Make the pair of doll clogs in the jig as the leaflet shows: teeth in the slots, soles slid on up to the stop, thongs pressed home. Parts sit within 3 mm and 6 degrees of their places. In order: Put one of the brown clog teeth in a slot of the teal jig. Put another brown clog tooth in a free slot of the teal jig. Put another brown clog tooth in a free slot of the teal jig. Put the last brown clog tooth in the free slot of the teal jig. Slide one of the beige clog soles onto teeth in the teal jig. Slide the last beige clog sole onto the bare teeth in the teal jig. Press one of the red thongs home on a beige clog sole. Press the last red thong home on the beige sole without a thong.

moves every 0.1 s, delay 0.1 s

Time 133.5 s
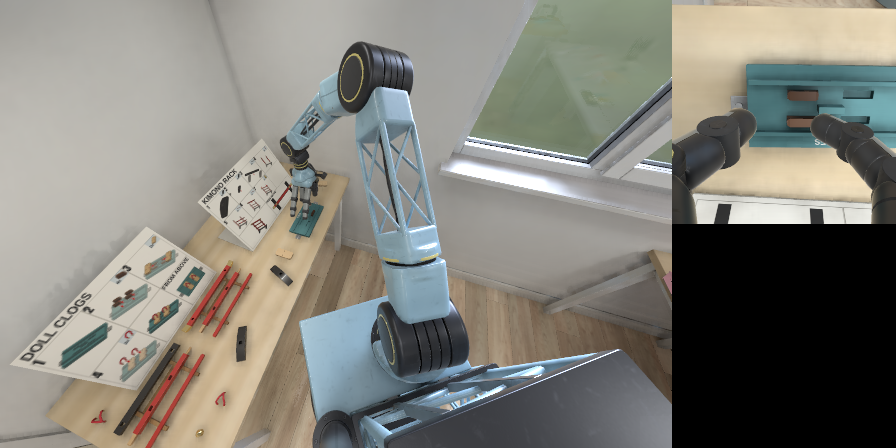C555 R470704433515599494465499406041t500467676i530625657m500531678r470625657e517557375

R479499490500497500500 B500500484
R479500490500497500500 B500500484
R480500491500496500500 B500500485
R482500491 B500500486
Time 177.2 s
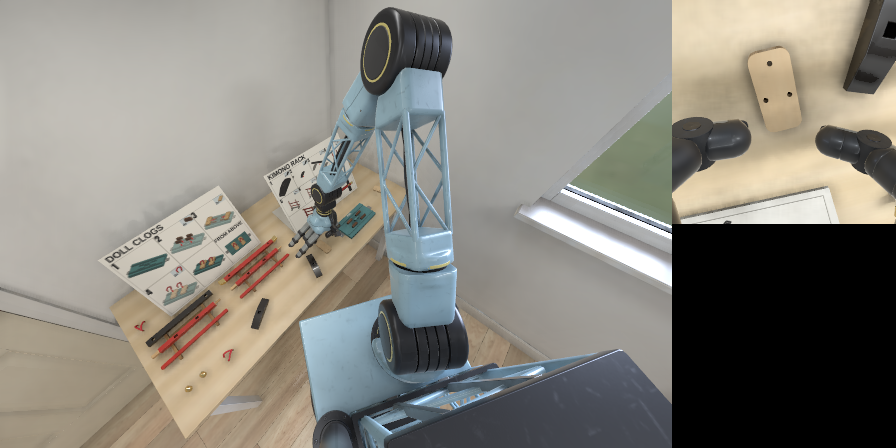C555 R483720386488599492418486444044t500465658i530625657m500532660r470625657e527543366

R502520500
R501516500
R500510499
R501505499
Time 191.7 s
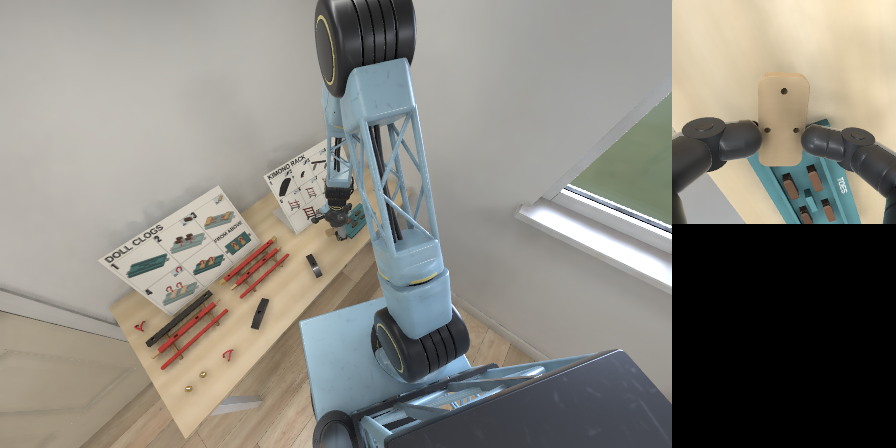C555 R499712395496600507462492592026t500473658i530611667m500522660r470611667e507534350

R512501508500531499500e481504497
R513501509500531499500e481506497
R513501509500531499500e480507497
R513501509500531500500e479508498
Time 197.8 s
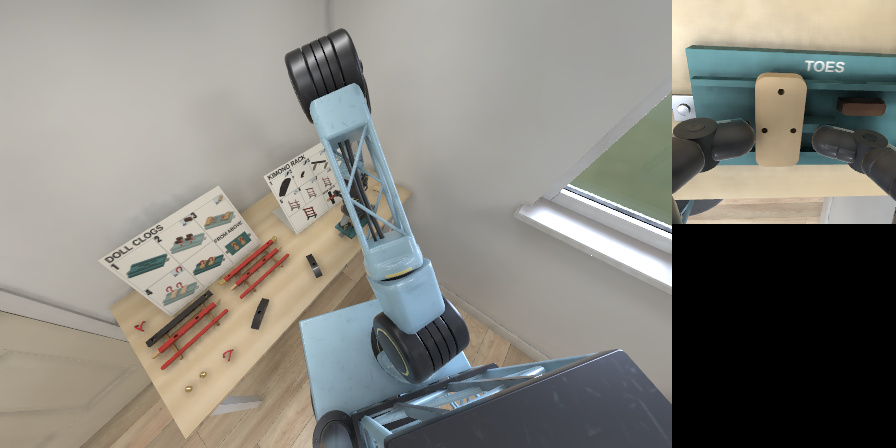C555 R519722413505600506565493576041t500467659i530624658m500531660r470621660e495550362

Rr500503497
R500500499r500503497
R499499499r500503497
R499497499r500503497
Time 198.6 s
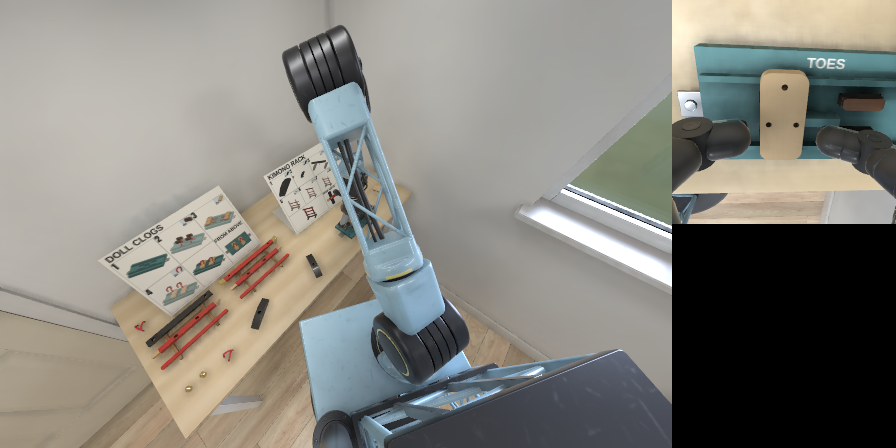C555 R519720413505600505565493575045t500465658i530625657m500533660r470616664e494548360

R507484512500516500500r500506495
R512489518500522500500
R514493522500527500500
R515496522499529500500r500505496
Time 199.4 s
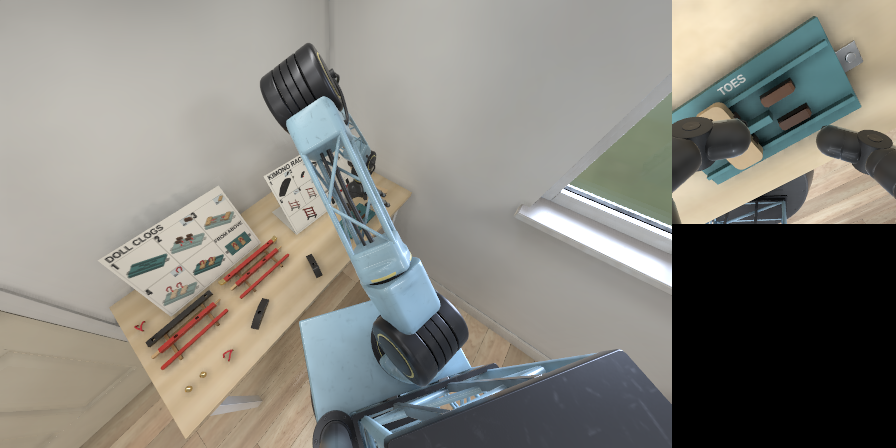C555 R528712426506600500598494519045t500465658i530625657m500533660r470622659e484556361

R513500519500530500500r500503497
R514500518500530500500
R514500518500530500500r500505496
R513500519501529500500
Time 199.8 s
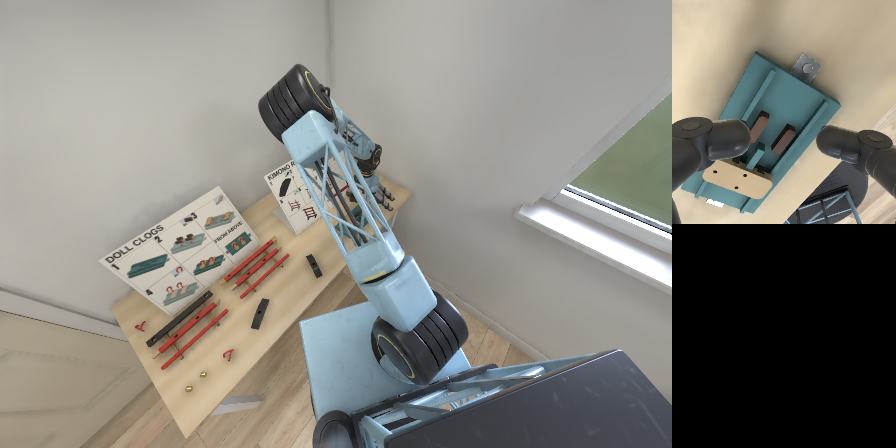C555 R533712434506600498597494475045t500465658i530625657m500533660r470622660e480566366

R512500520501529500500r500502498
R512500519501530500500
R513500518500530500500e500522512
R513501518500530500500e502522512
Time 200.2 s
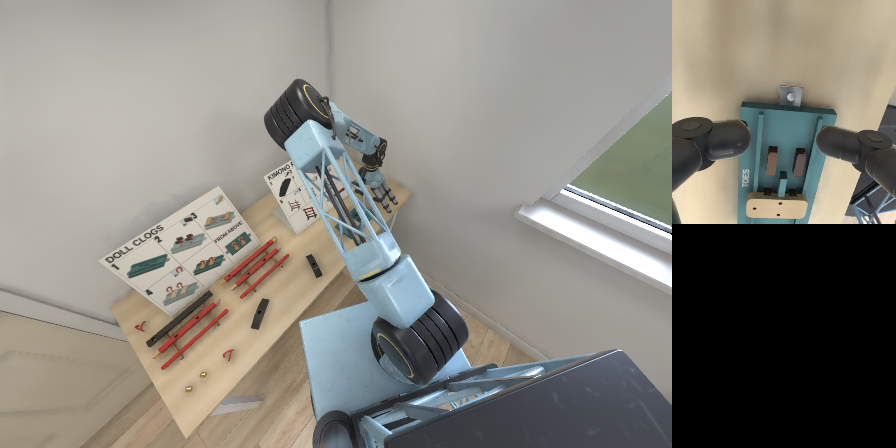C555 R538712442504600496577494436045t500465658i530625657m500533660r470625657e480574371

R512501518501530500500e504520512
R512500518501530501500e505518512
R513499518501529501500
R514498519501530500500
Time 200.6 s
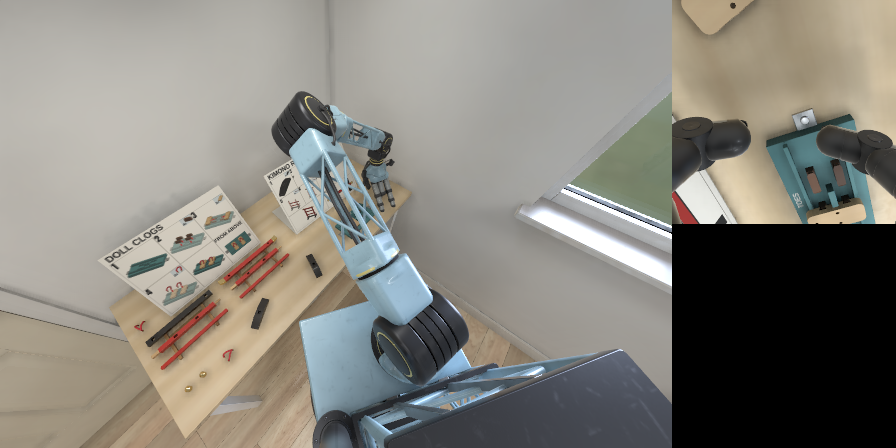C555 R543712450502600495541495409045t500465658i530625657m500533660r470625657e481583376

R514498521500530500500
R513499522501529500500
R515501522501528500500
R515501521501525500500e512519513
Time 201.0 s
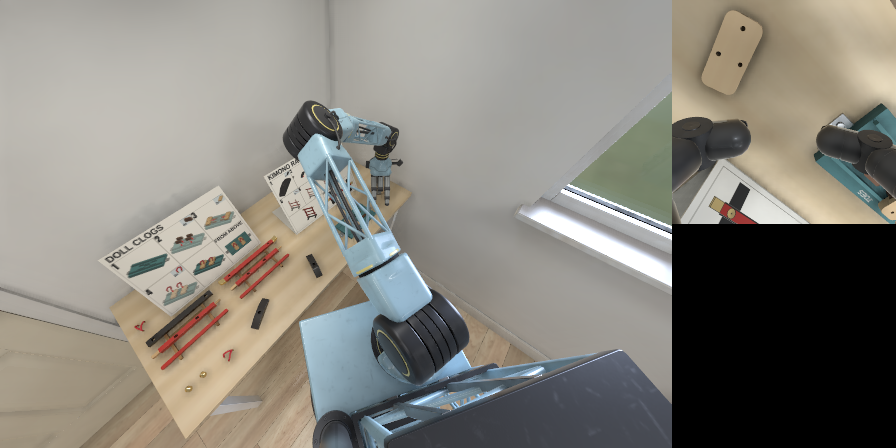C555 R549711458500600495499495400045t500465658i530625657m500533660r470625657e485590381

R514502520501522500500
R510505516500518500500
R509508512501513500500
R508511508501507500500
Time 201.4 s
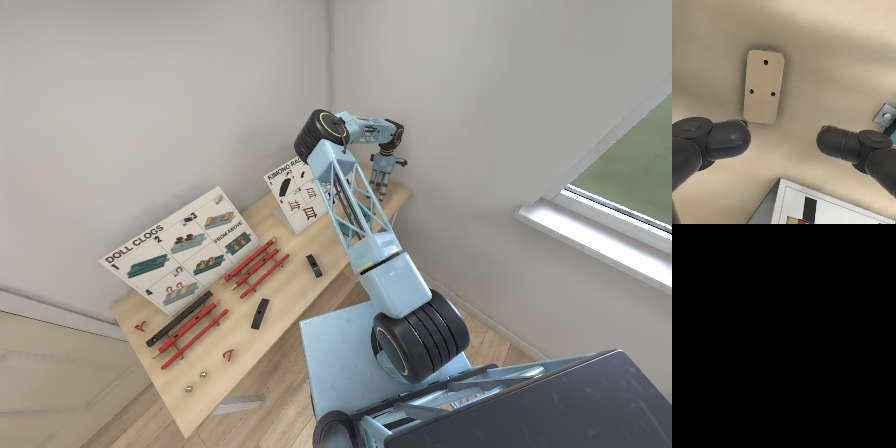C555 R555713467499600495466495406045t500465658i530625657m500533660r470625657e490597386

R504511504501503500500
R502508501
hold
hold
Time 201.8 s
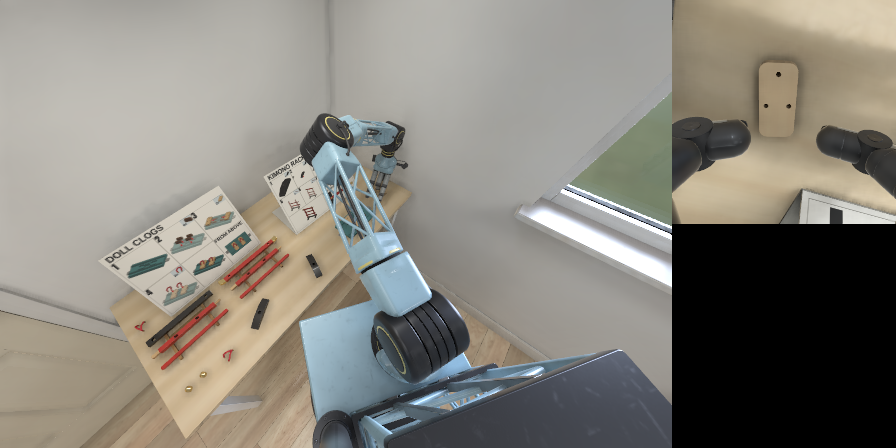C555 R557717469498600496459496409045t500465658i530625657m500533660r470625657e493601388

hold
hold
hold
R500508501
R500517502
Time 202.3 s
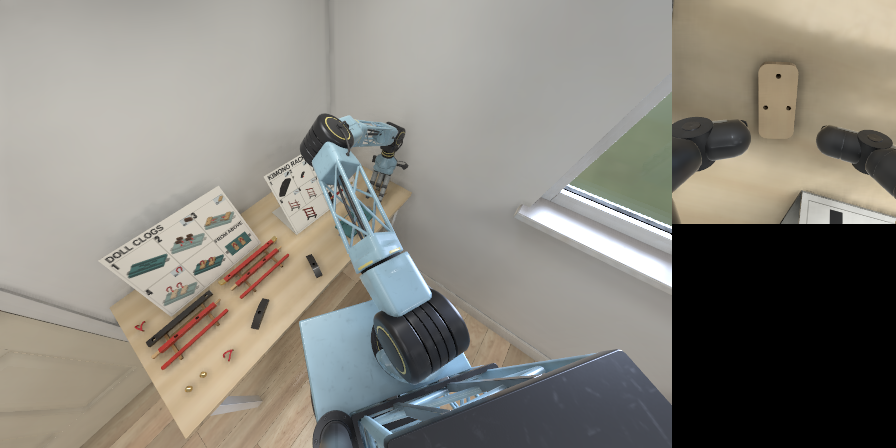C555 R557717469498600496459496409045t500465658i530625657m500533660r470625657e493601388

R500523502
R500522501e501516504
R500516500
R500511499500499500500
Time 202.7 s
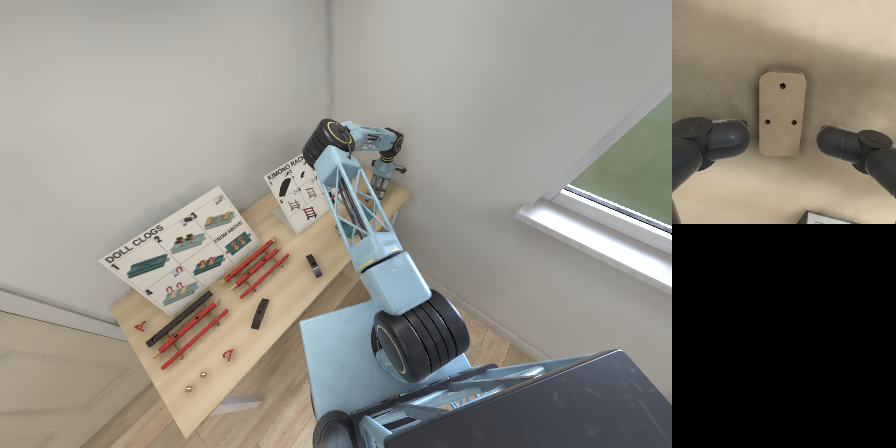C555 R557725470498600496459496409045t500465658i530625657m500533660r470625657e494606390

R500505500
hold
hold
hold
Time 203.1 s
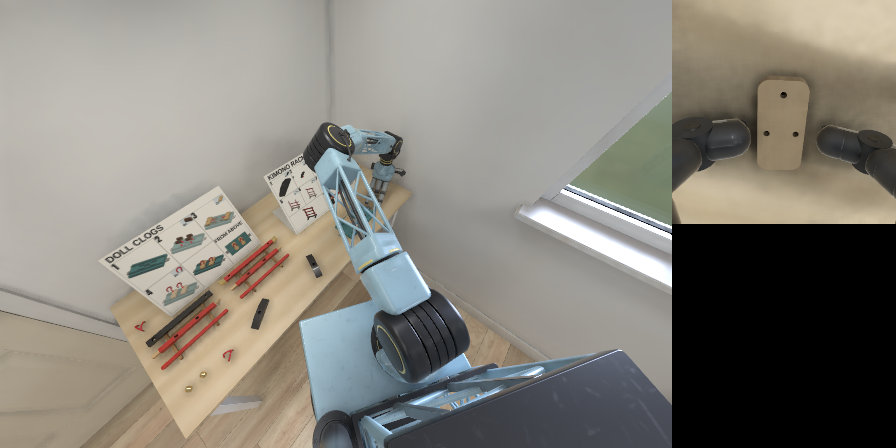C555 R557728469498600496460496408045t500465658i530625657m500533660r470625657e494608390

hold
Rt500501500m500496500
R500499500t500505500m500493500
Rt500508500m500490500
Rt500511500m500495500
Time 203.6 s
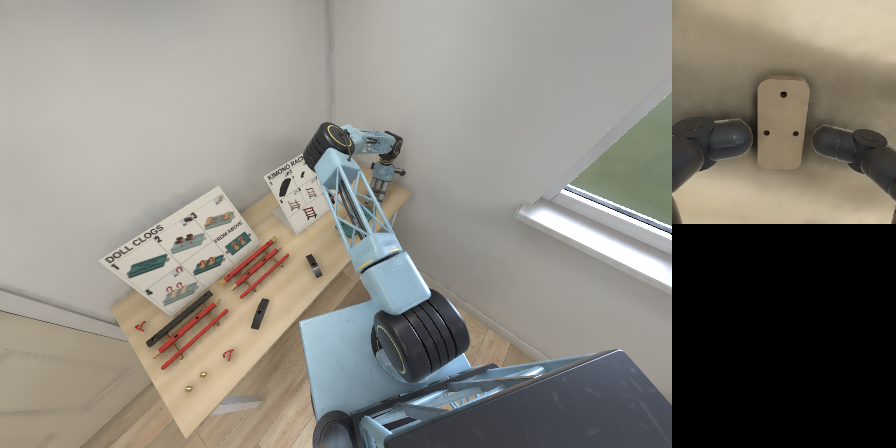C555 R557728469498600496460496408038t500467658i530625657m500528660r470625657e494608390

Rt500504500m500495500
Rt500502500m500496500
Rt500497499m500499499
Rt500499499i500498502m500498499r500496503
Ri500496504r500493506
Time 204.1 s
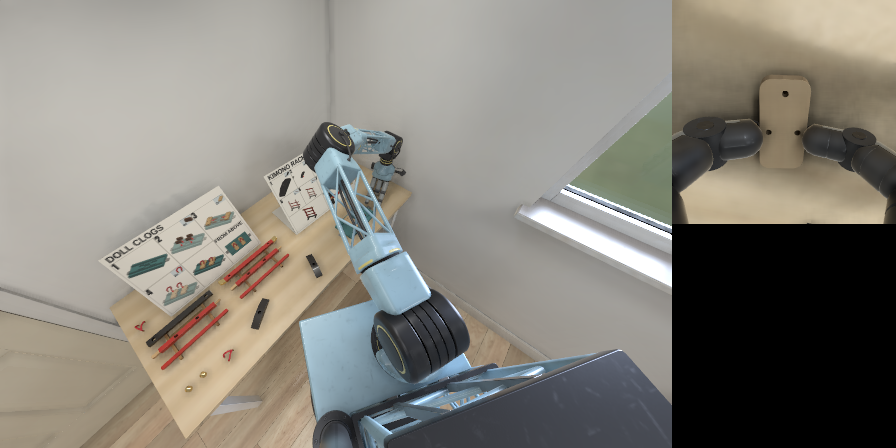C555 R557728470498600496460496408027t500473658i530625657m500523660r470625657e494608390

Rt500502499i500494505m500497499r500493506
R500498501i500495504r500493506
R500496501i500496503r500494504
R500491501500499500500i500495503
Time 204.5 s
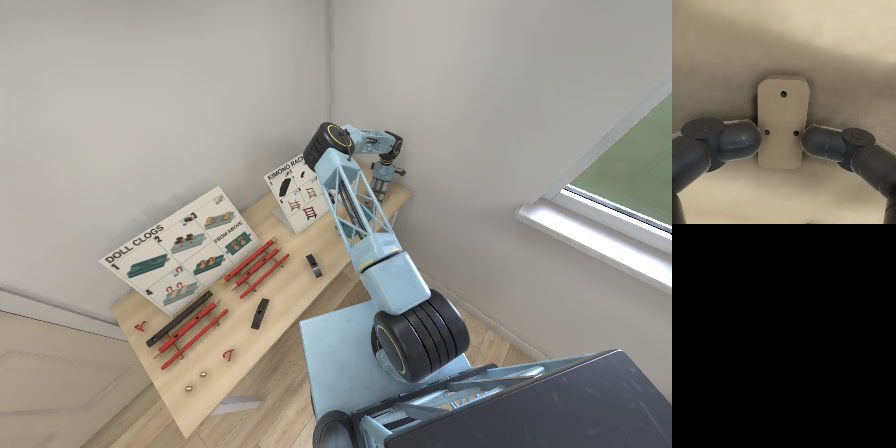C555 R557728470498600496460496408026t500472658i530619662m500522659r470617663e494608390

R500486501500497500500i500495503r500498502
R500483500500491500500i500495504r500498502
R500483498499484500500
R498483496499478500500m500497499r500502499e497486495
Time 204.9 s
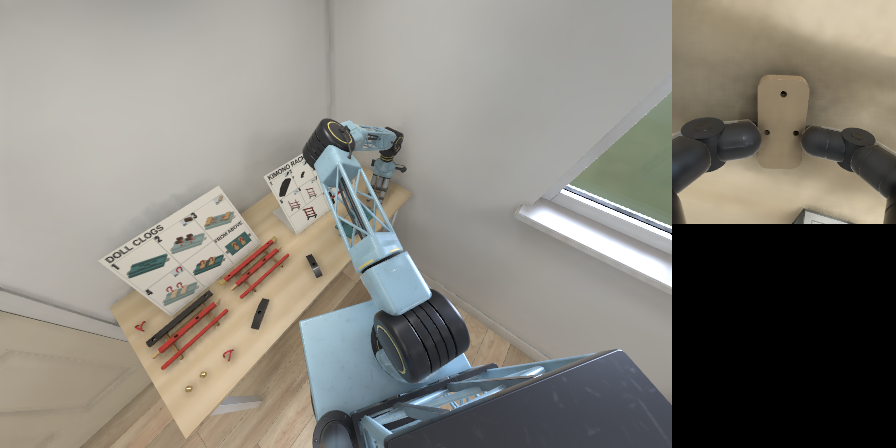C555 R557723470499600496466496406026t500472658i530613666m500522659r470613666e494604390

R497483494500473500500i500499500r500502498e495484494
R494485491500469500500i500501499e493481492
R492486488500468500500i500500499e493478490
R491489486500469500500i500499500r500497502e493479490
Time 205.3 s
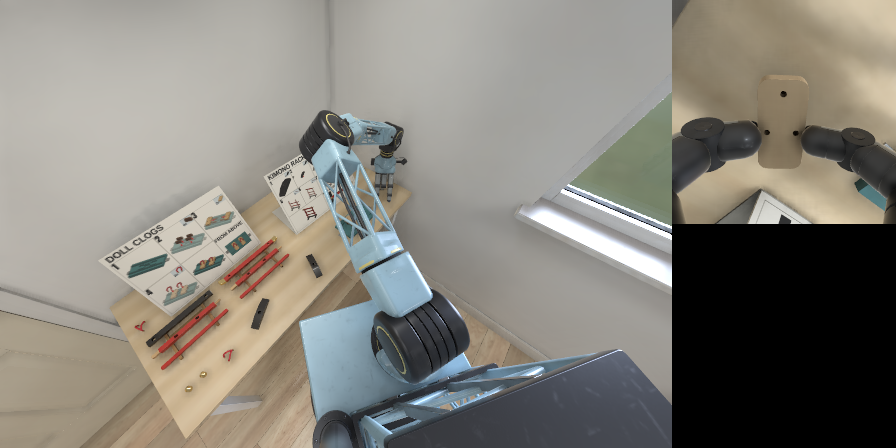C555 R555716468500600496503496400026t500472658i530611668m500522660r470613666e492597387

R491492486500469500500e493480490
R492495486500469500500e494481491
R493498485499469500500
R492499485499469500500
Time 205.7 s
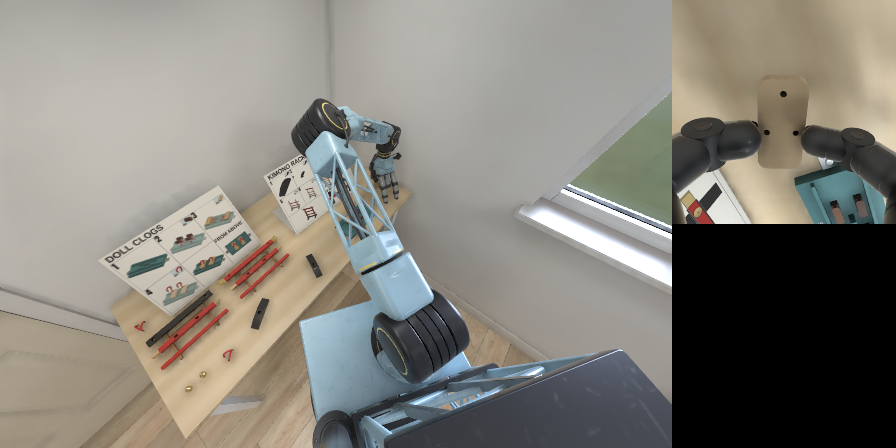C555 R552713462502600497548496412026t500472658i530610668m500522660r470611668e489588383

R491500485500468500500
R490500486500469500500
R490499486500469500500e497484491
R491499486499469500500e498484491
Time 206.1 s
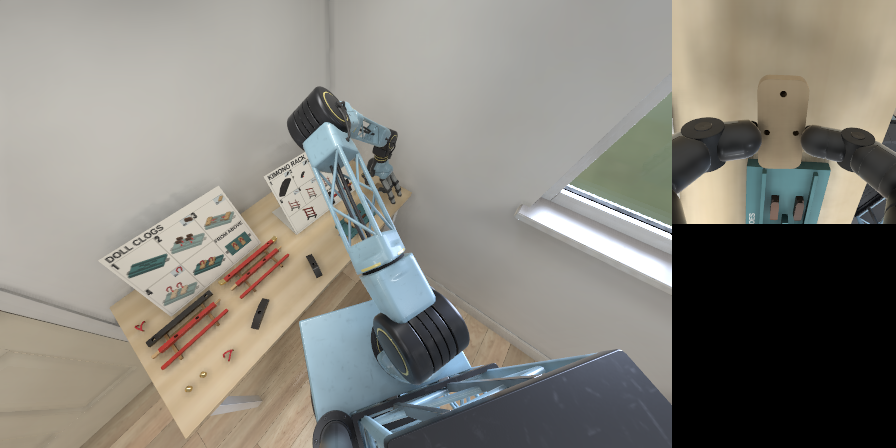C555 R548712456503600498582496443026t500472658i530610668m500522660r470611668e489580379

R491499486500469499500
R492499486500469500500
R491500486500469500500
R491500486499469500500
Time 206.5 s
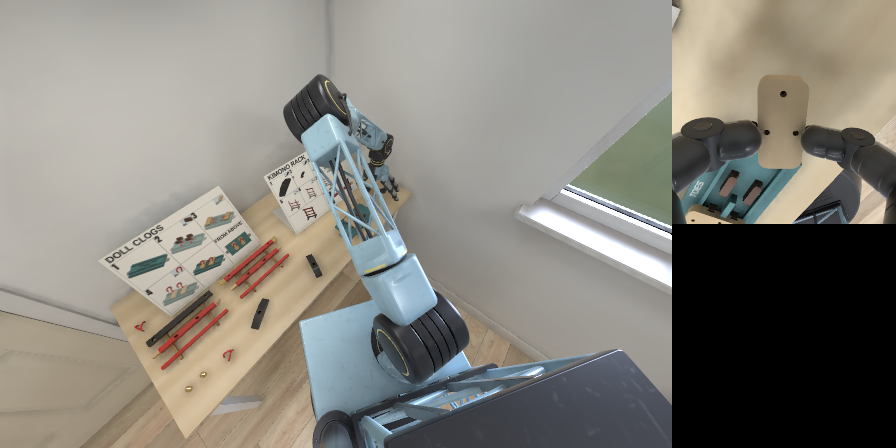C555 R544712450504600500599496486026t500472658i530610668m500522660r470611668e490572375

R491500485499469500500
R491500484500469500500e509481491
R490501484500469500500e509482491
R489501483500470500500e510483492
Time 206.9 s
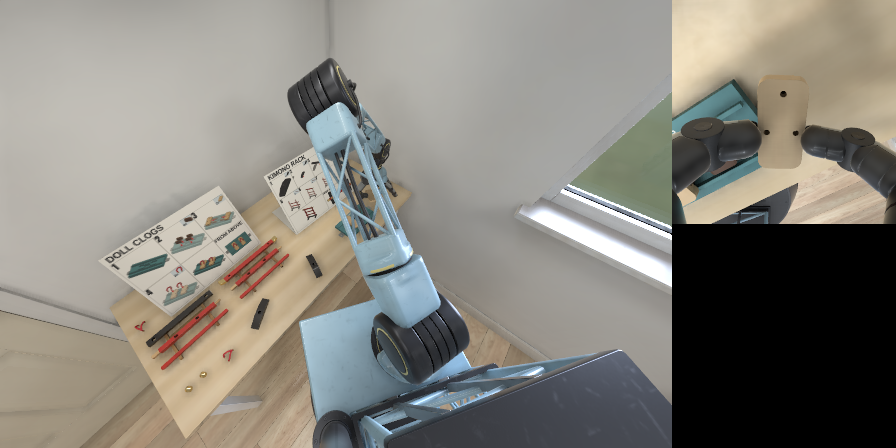C555 R541712444504600501595496531026t500472658i530610668m500522660r470611668e493563372

R490501483500473501500e511483493
R491503483499476500500e511486495
R492505486499479500500e510490497
R493508491500485500500e507496499
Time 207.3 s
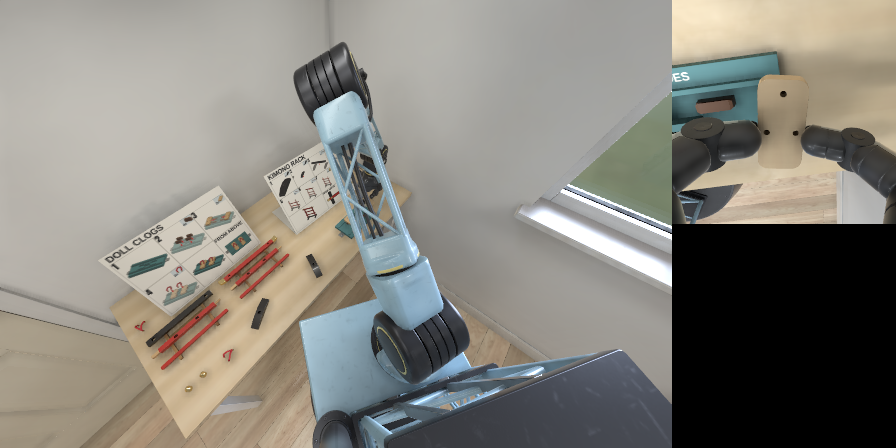C555 R536713437503600503575496566026t500472658i530610668m500522660r470610668e498557369

R496513493500493500500e504503504
R497515495e502506506
R499511498e501506505
R500505499500500501500e501503503
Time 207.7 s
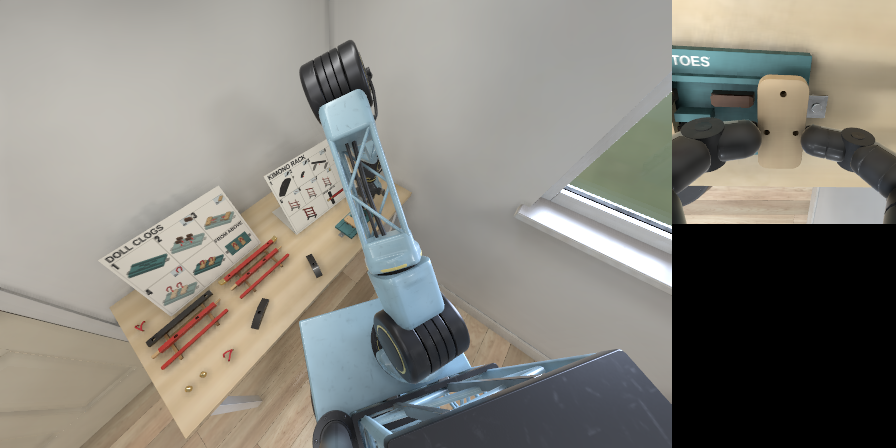C555 R534718433503600503565496576026t500472658i530610668m500522660r470610668e500557370

R500501500e501501501
Re501500500
hold
hold
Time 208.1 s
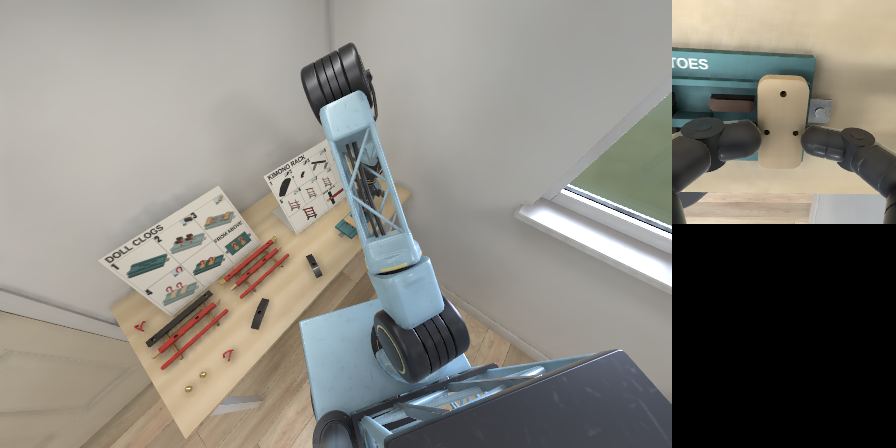C555 R534719433502600503564496576026t500472658i530610668m500522660r470610668e500557370

R500500500
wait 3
R500501499
R501504498
R501505498
R501505499499501501500
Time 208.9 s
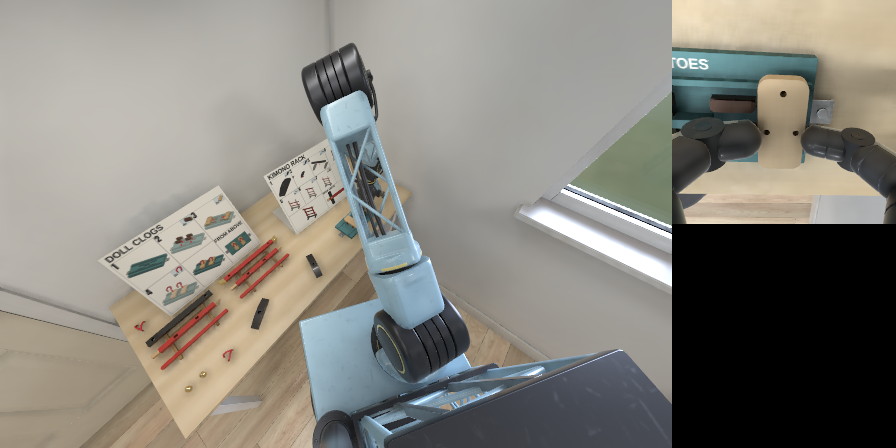C555 R534720433502600503565496576026t500472658i530610668m500522660r470610668e500558371

R500504499
R501504499500500500500
R500502498
R498501497
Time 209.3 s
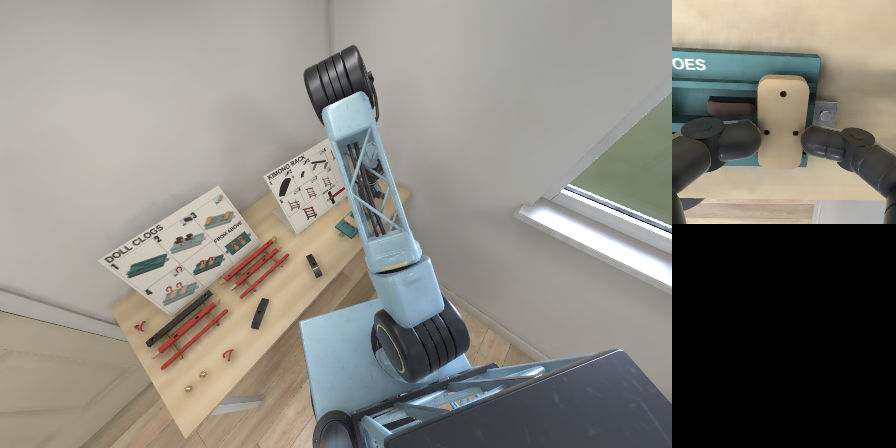C555 R535722432502600502565497576026t500472658i530610668m500522660r470610668e501559372

R497500497
R497500496
R497500495
R496501494
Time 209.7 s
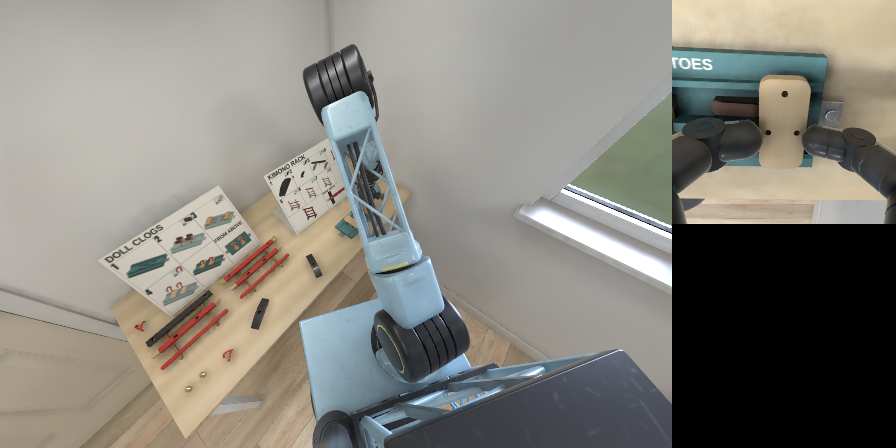C555 R534722431502600503565497576027t500473657i530610668m500523660r470610668e501558371

R495501493
R496500494
R496501495
R496500496
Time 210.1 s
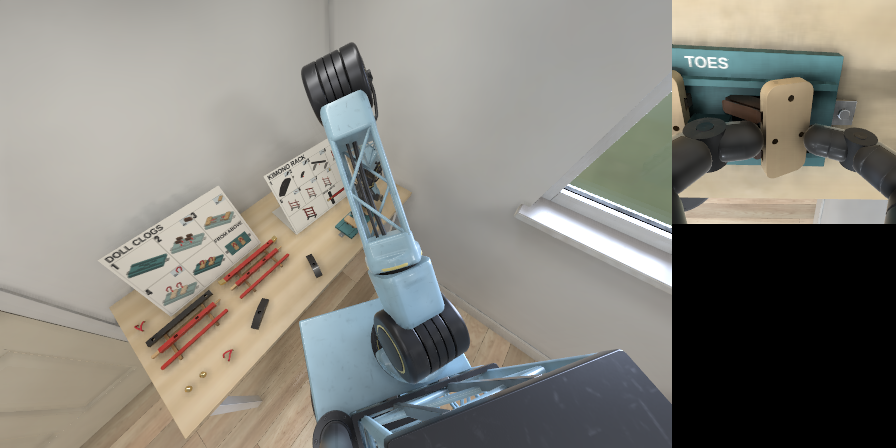C555 R532722429502600503565497576027t500474657i530610668m500524661r470610668e500557370

R496500495t500500501
R496500495
R496501496t500501500m500497499
R497500496m500498500
